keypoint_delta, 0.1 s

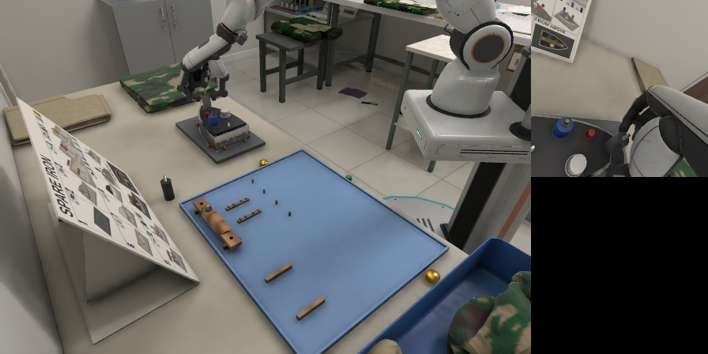R -190 456 965, -1 100 0, -100 -1 -9, 15, tips 23 40 155, 25 91 156, 9 63 94, -14 60 83, -31 58 75. Base. Camera 551, -1 61 79, 100 2 0

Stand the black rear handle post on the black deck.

R499483499495500499504500500t501501500i500500500m500500508r500498508l500499505 B500500500
